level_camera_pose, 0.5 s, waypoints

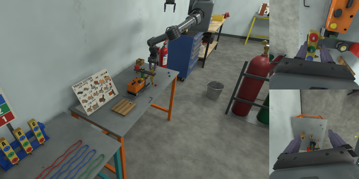R 394 383 2129, 0 100 0, 95 0 -31, 94. L 174 831 1573, 0 100 -2, -83 1 55, 44. Base. Camera 1079, -1 57 82, 100 1 0
R598596782500600500595500469094 L544708643500600498417501555044 B500500500

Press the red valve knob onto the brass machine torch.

L543716643501600497417502555034
